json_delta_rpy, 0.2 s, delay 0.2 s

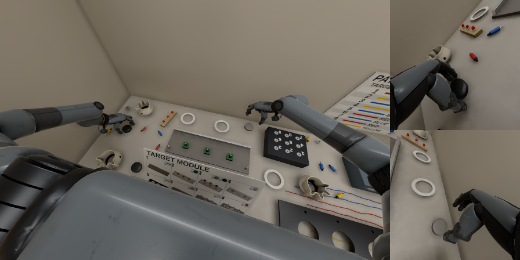R 658 -169 103, 0 0 -100, 62 78 0, 70, tips 16 3 124, 27 90 124, 6 90 125, -13 40 67. L 421 563 17, 0 0 -100, -95 32 0, 69, tips 16 -4 124, 27 -90 125, 6 -90 125, -13 -40 67. Base. Head 17 57. Camera 117 21 691, 52 16 -84, 29 -96 0

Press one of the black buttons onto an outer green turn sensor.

{"left": {"grip": 0.63, "thumb": {"thumb_x": 0.0, "thumb_y": -1.7, "thumb_z": 0.0}, "index": {"index_x": 0.0, "index_y": 2.6, "index_z": 0.0}, "middle": {"middle_x": 0.0, "middle_y": 2.6, "middle_z": 0.0}}}
